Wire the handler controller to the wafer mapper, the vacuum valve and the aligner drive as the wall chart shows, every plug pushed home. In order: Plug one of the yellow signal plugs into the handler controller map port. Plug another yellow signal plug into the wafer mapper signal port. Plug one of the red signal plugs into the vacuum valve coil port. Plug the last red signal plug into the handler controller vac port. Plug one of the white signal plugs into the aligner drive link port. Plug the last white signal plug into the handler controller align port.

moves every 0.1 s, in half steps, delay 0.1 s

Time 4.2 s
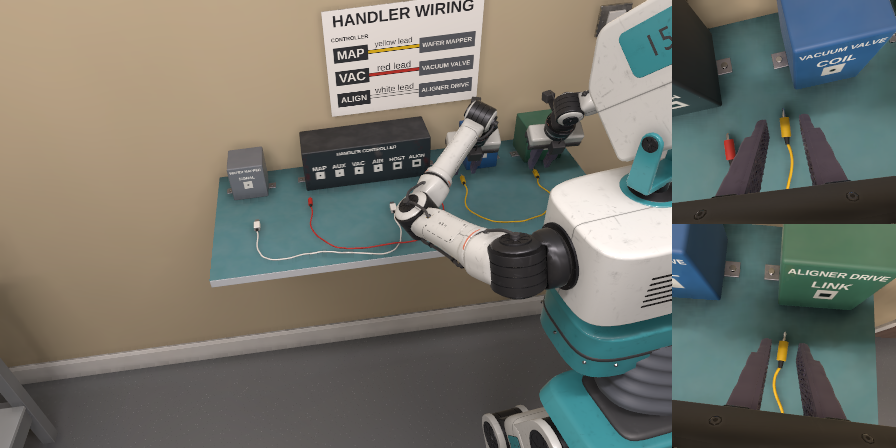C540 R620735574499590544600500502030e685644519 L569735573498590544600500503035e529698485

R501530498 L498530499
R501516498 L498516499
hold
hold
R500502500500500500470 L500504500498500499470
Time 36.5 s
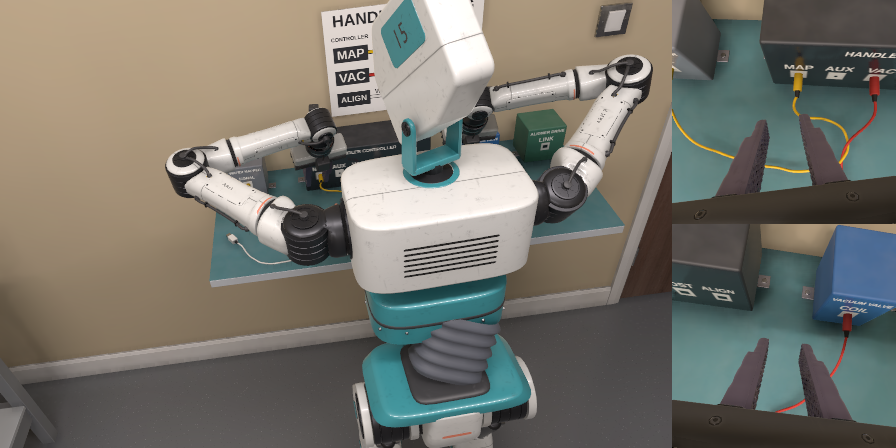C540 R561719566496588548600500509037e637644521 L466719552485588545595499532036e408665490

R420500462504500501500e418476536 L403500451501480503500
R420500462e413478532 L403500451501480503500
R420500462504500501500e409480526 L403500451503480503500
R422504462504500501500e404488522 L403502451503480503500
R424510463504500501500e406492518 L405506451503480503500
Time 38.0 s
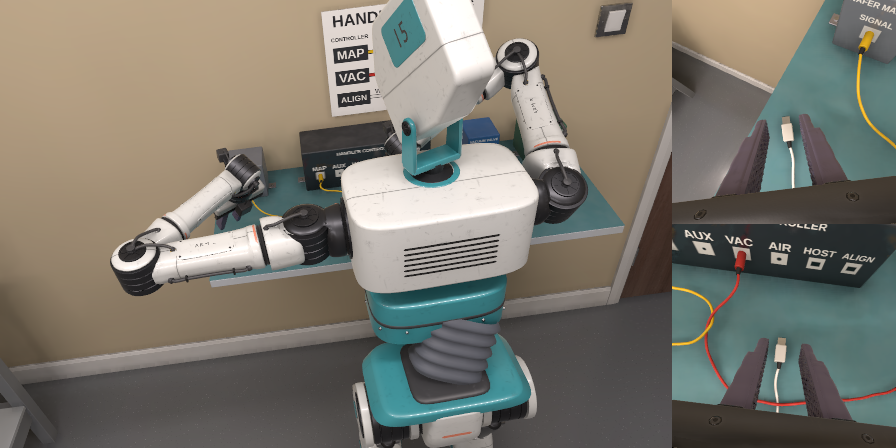C540 R519725545496584554600500508037e585638534 L412725525464584542576500565036e396674433

R499552508489498500500 L500554504490498492500
R499562508487500500500 L499560504490500492500
R499558504492500499500e493532512 L500556500494500493500
R498544499496498499500e491522507 L503544499497500497500
R499530497e493518506 L501530498
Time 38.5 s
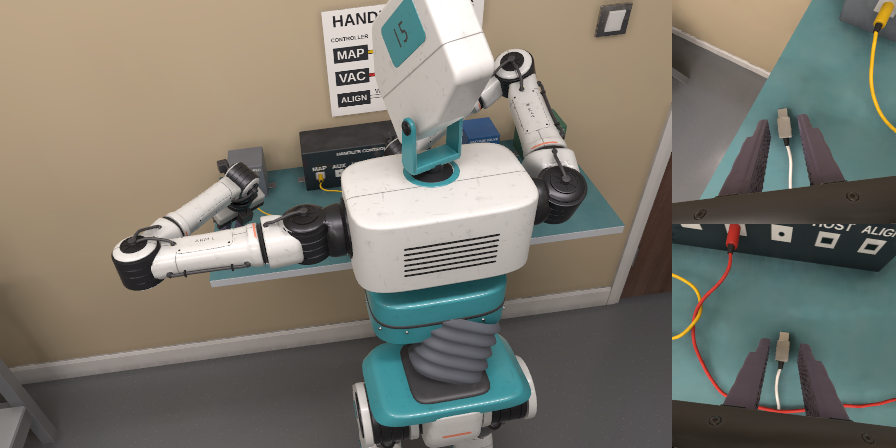C540 R518738546496588548600500508034e585646537 L412738525469588536575500566033e395674436

R500516500e497508503 L501516498
hold
R500502500
R500502500500500500467 L500504500498500499467
hold
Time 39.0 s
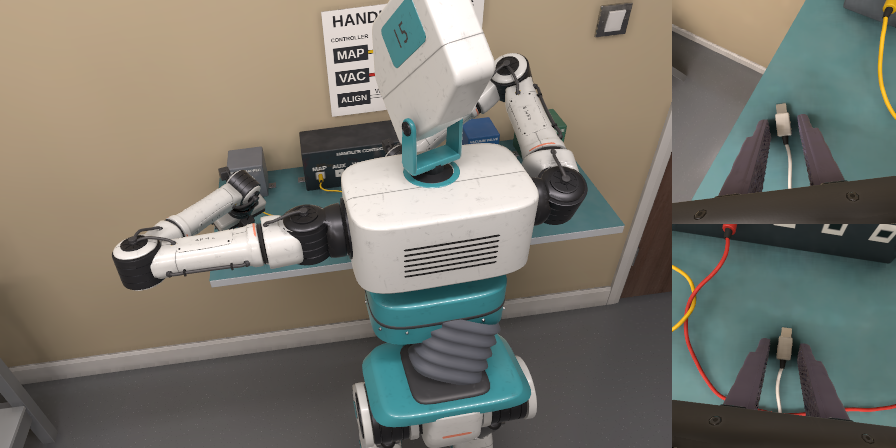C540 R518742546496588547600500509034e584648538 L412742525469588536575500566033e395674436

hold
hold
hold
hold
hold
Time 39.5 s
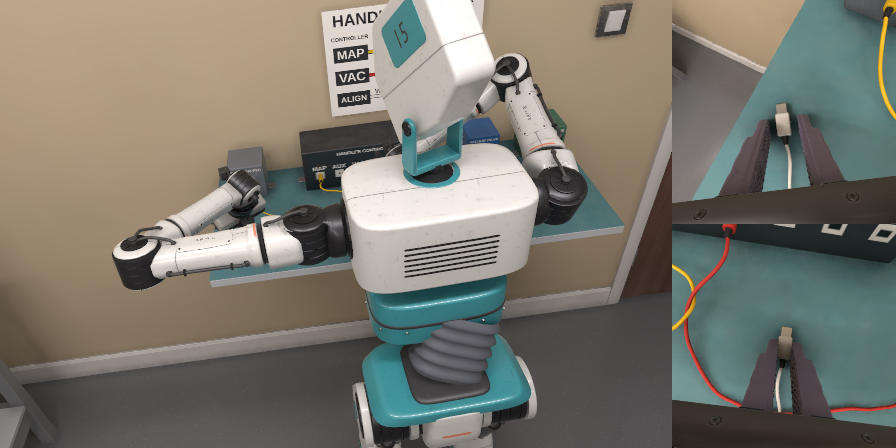C540 R518742546496588547600500509015e584648538 L412742525469588535575500566033e395674437

L500502500
hold
hold
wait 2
R508480501 L509478499
R519454501 L522450500500502500500
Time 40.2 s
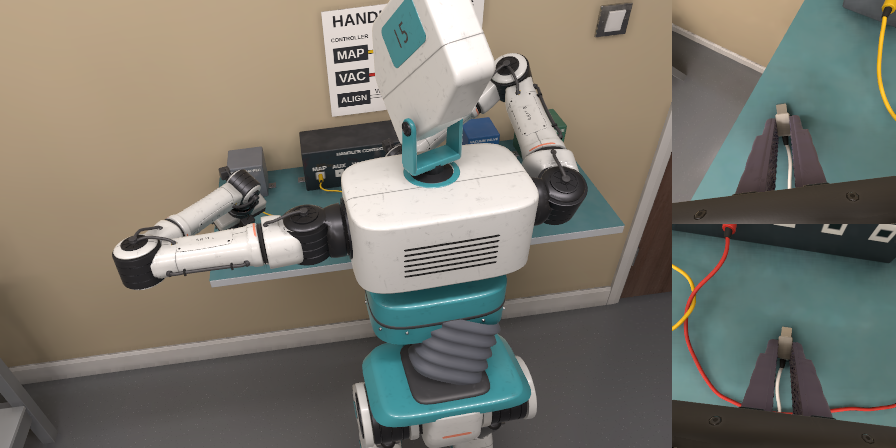C540 R518742546496588547600500509015e584648538 L412742525469588535575500566015e395674437

R525432501 L533424502500506500500
R533422502e553454479 L542416503500510500500
R545424504e567454476 L556422510500512500500
R557432507 L570434518500512500500
R570450513 L583454525499512502500
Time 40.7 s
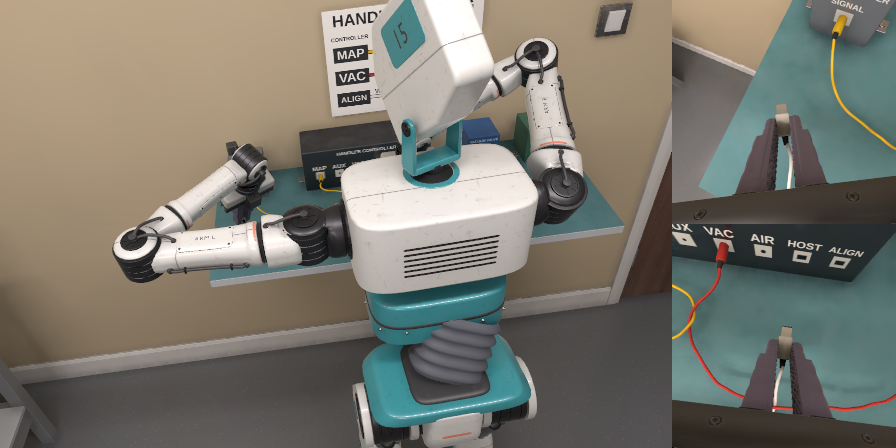C540 R526724546495588547600500509015e597638533 L422723526472588538580500560015e394672442

R582470520 L591476530500514500500e511470600
R587486524500500500500 L597492532500514500500
R590496523 L599498533500512500500
R589500525e595524459 L598502535499512497500
R589500525e591526451 L596500534501514498500
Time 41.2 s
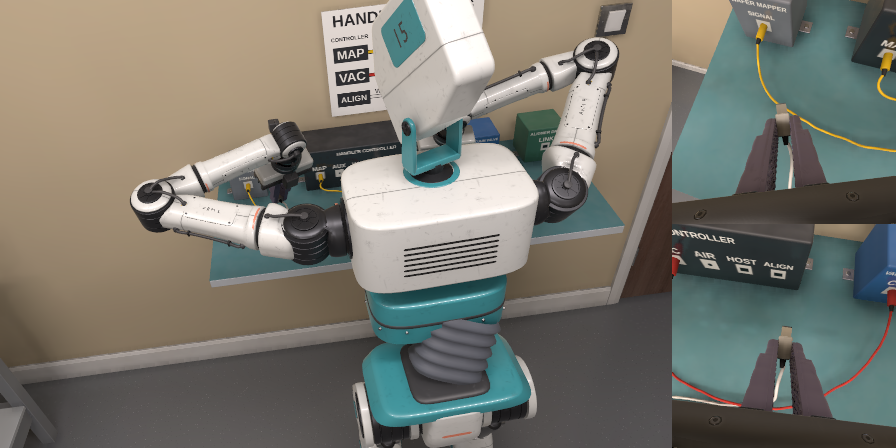C540 R549716552495588547600501510015e625639525 L447716534475588540586501550015e398665471

R590500523e589534446 L597500532501514498500
R590500523e584542442 L598500535501512498500
R589500525e577546437 L598500535500512500500
R589502525501500498500e570548434 L596500534502514501500
R589500525e561550433 L597500532503514499500
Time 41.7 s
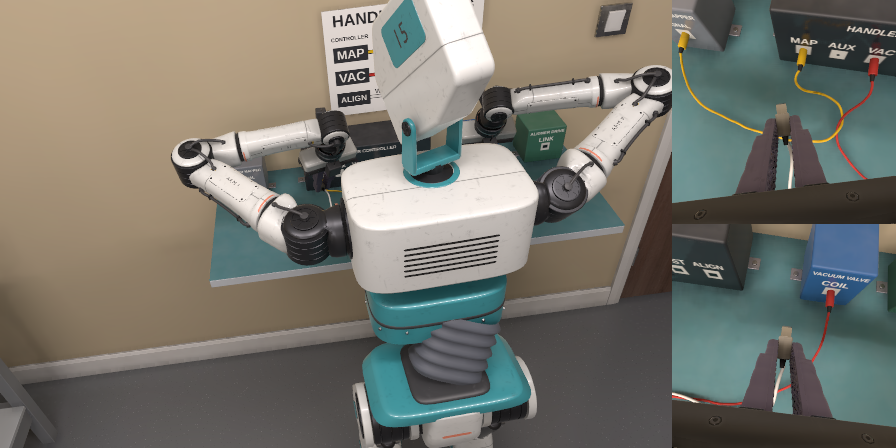C540 R574716558495588547600501510015e650649509 L475716543480588542592501540015e415661498

R589498525e553552432 L597500532501514498500
R590500523e544550433 L596500534501514498500
R590502523 L596500534501512498500
R589502525503500499500 L597500532501512498500
R589504525 L597502532501514498500
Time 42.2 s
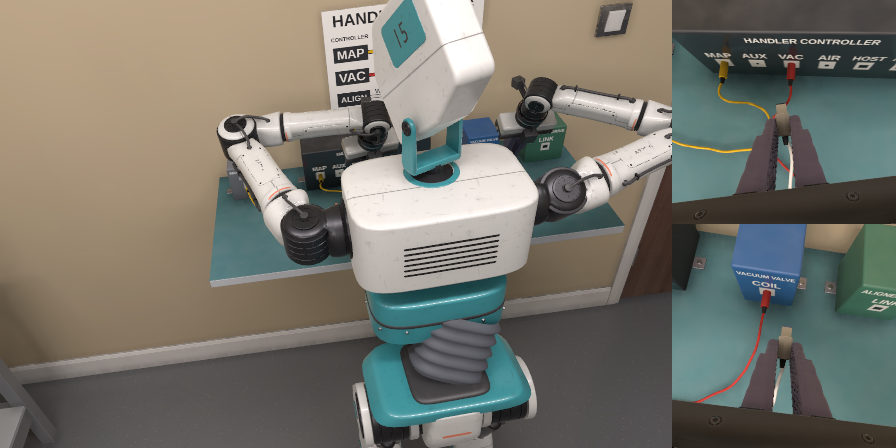C540 R599716565495588547599501510015e664664491 L502716553486588545596501528015e436659515

R586510526 L596508534503514499500
R583522525 L594518533503514499500
R576540524 L589534531500514500500
R566550525 L579548530501512498500
R549550529 L561554531503510499500
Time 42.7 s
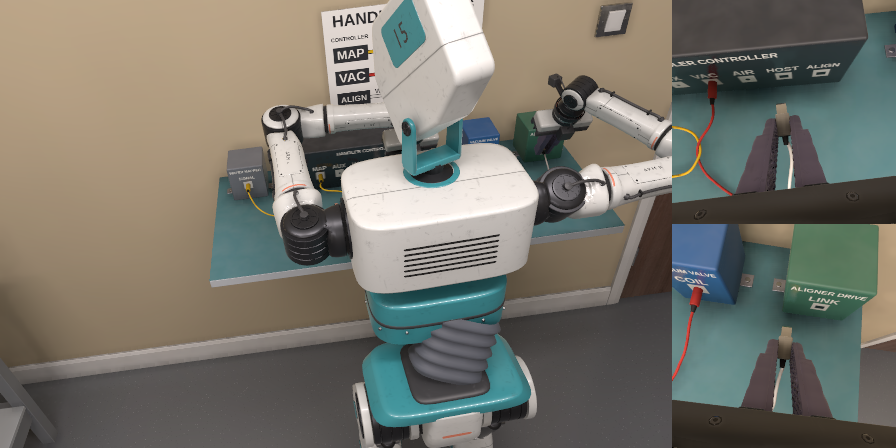C540 R622722572494588548599501510015e668674478 L528721561491588546599501516015e459660523

R534542534 L544550538503508499500
R518526537 L523534541
R506512534 L507516539501502498500
R501504520 L500506523
R500500506
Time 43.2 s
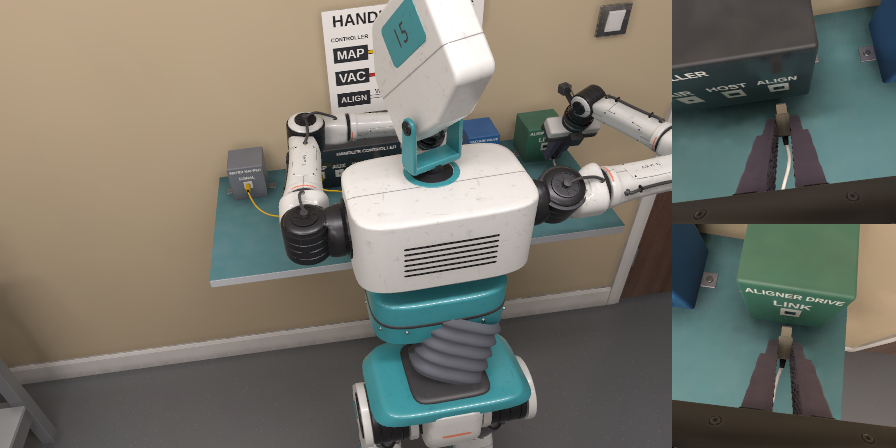C540 R630731581495588548599500510015e667673481 L539731571494588547599501511015e469667525

hold
hold
R500498506 L497498507
R500498513 L497496514
R499500515500498500500 L498496516
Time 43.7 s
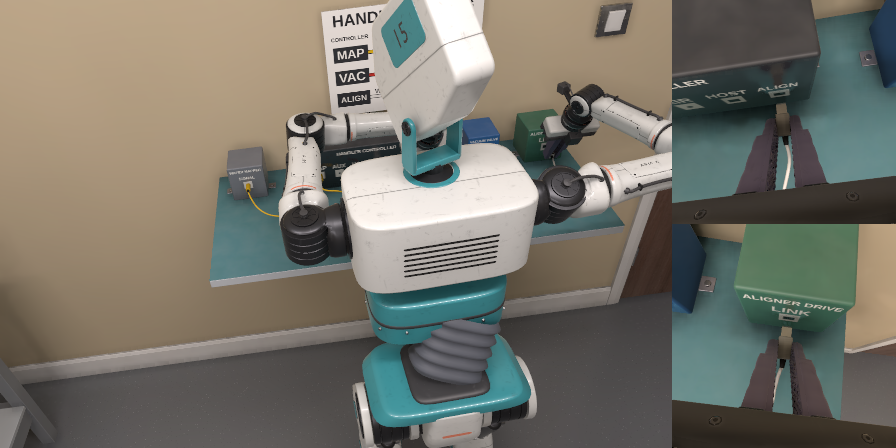C540 R630731582495588548599500510015e667672482 L539732572495588547599500510015e469667525

R499500515 L498498516
R497498518 L497500520503500499500
R496496522503500499500 L495500524504500500500
R496496526504500500500 L493498529
R496496526506500502500 L493498529504498501500
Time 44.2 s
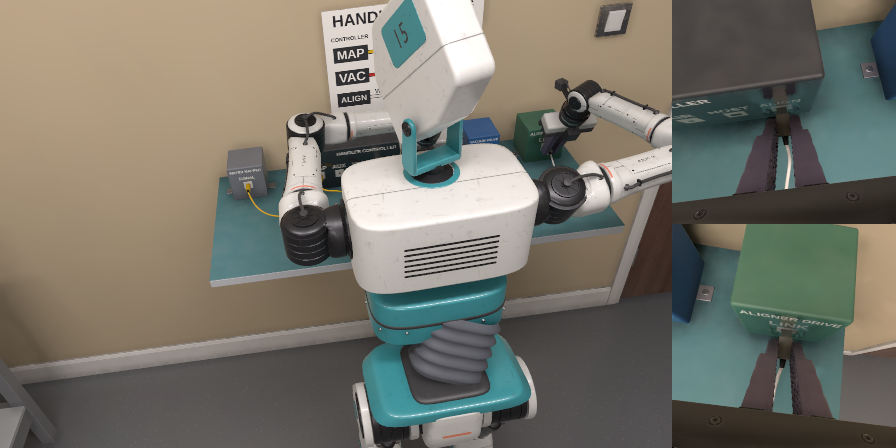C540 R630731586495588547599500511015e666670487 L538731577495588548599500510015e469667525

R496494526 L492498531506498500500
hold
R498498510504500500500 L496498511504500500500
R500500500503500499500 L500500500502500501500
R500502496500500500500 L502502494500500500500
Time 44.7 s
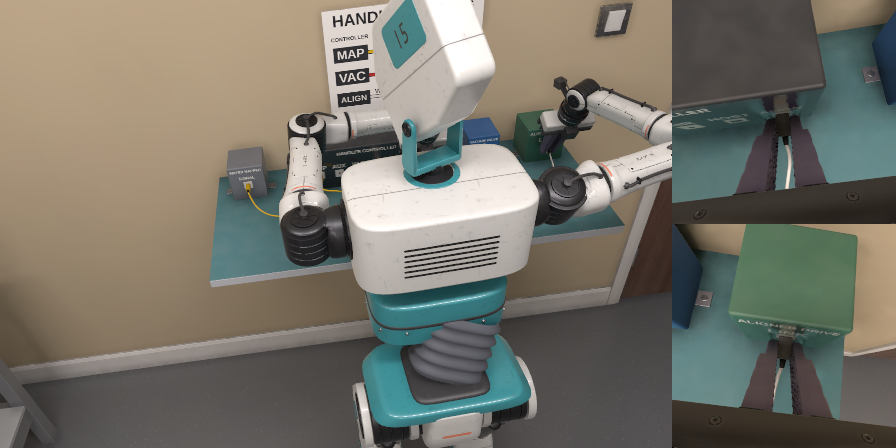C540 R630731588495588547599500510015e665669488 L538731579495588547599500510015e469667525

R500502494 L502502494
R499500504 L499500504
R496498511502498501500 L496500511502500501500
R497500507 L496500509502500501500
R499500504502500501500 L499500504500500500500
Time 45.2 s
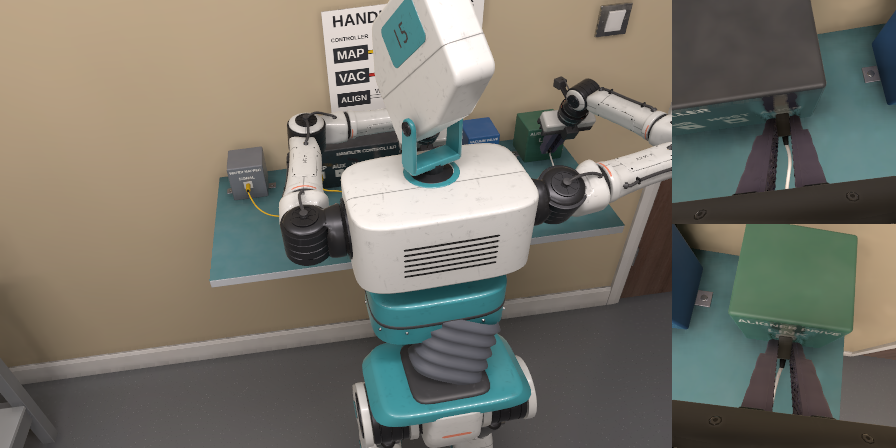C540 R630731588495588547599500510015e665669488 L538731579495588547599500510015e469667525

R499500502500500500500
L499500502
hold
hold
R499500502500500500521 L499500502500500500521
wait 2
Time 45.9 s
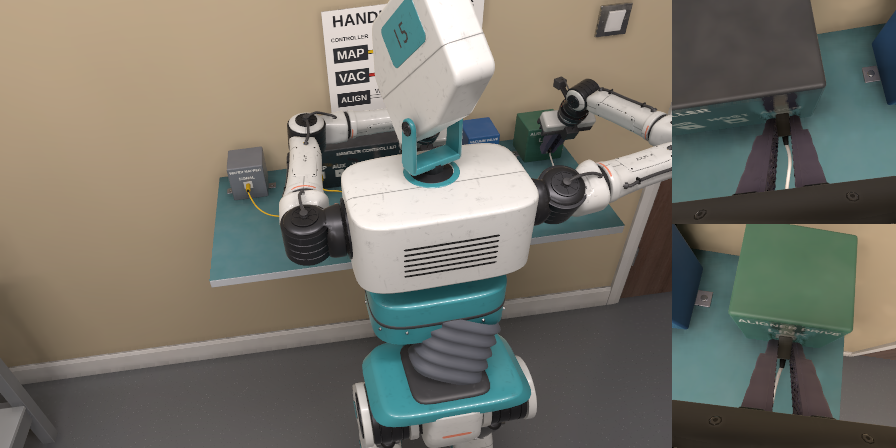C540 R630731588495588548599500510015e665670488 L538731579495588547599500510015e469667525

hold
hold
hold
R501490492500500500514 L501490492500500500514
R503468480 L503468480
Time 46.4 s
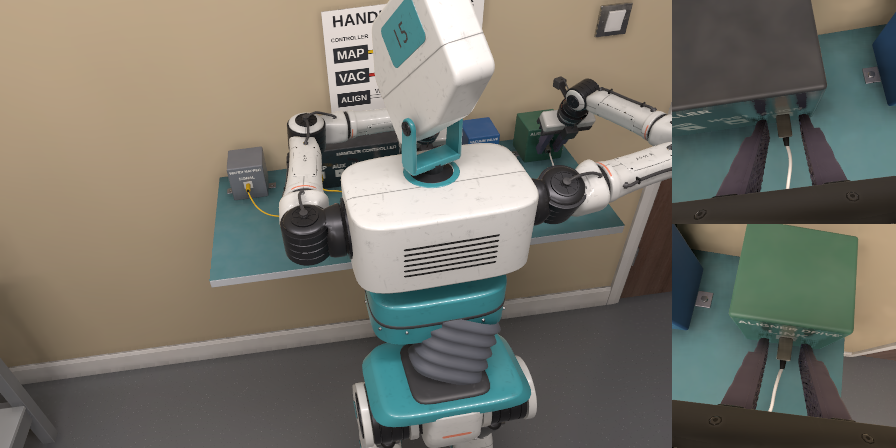C540 R630731588495588548599500510046e665670488 L538731579495588547599500510046e469667525

R505448463 L505448463
R504436448 L504438448
R504436438 L507436436
R506442432 L507442430
R508450433 L506452432
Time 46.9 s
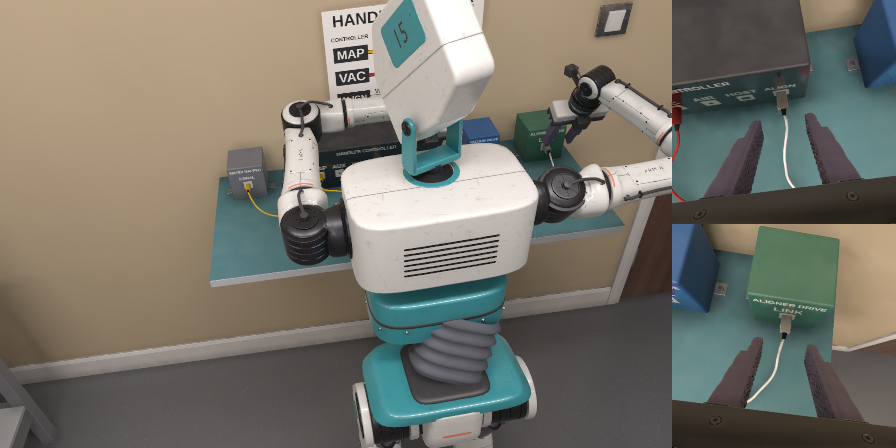C540 R631716575495587548599500510050e668673479 L539716566495588548600500510050e468659524

R506460438e503532465 L506460438
R504474456 L506474455
R501490479 L503490480
hold
hold
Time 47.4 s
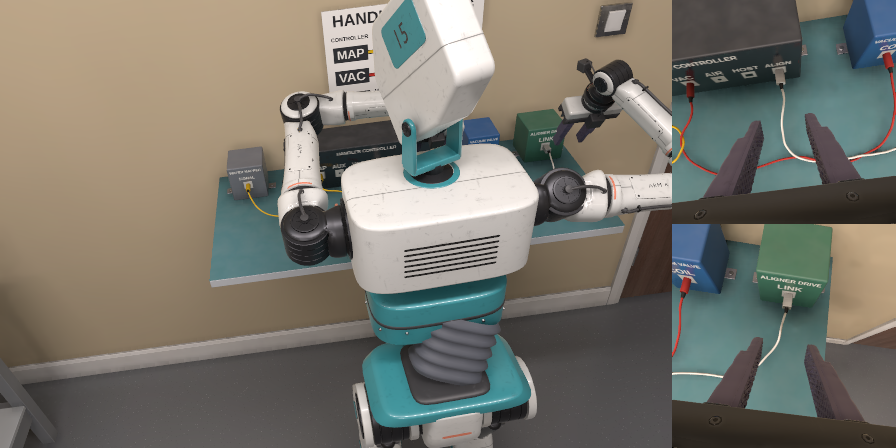C540 R632708563495588548599500510050e668680471 L540708554495588548599500510050e468653522

hold
hold
L500500500
hold
hold
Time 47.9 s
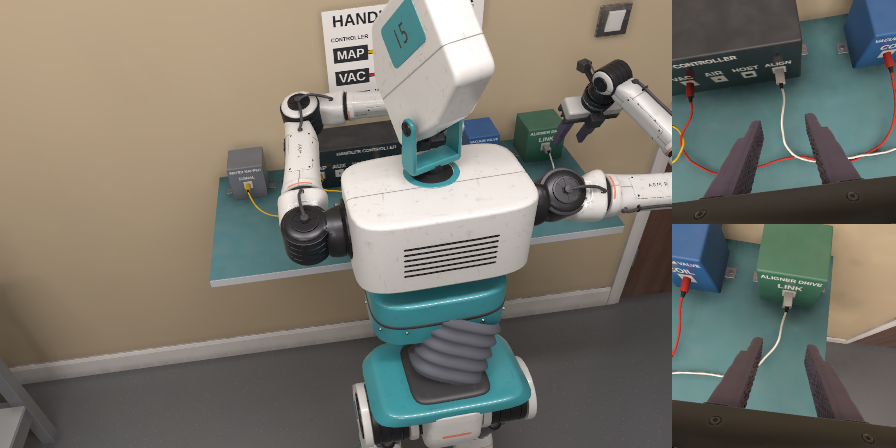C540 R632708563495588548599500510050e668680471 L540708554495588547599500510050e469653522

hold
hold
hold
hold
hold
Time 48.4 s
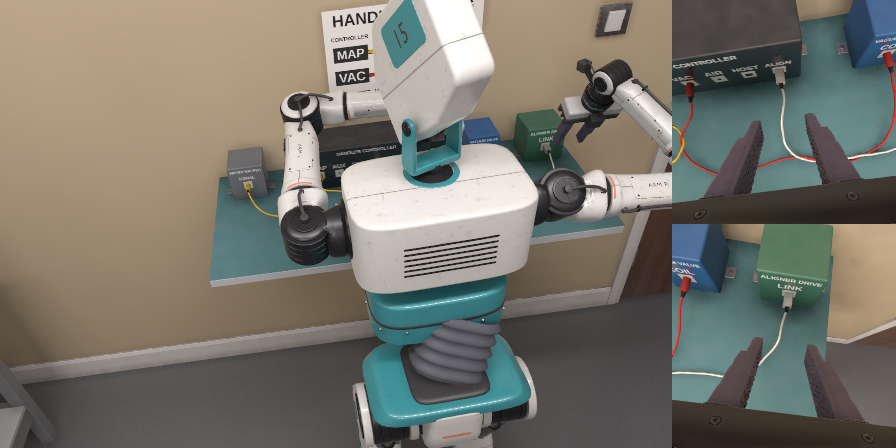C540 R632708563495588548599500510050e668680471 L540708554495588547599500510050e469653522

done
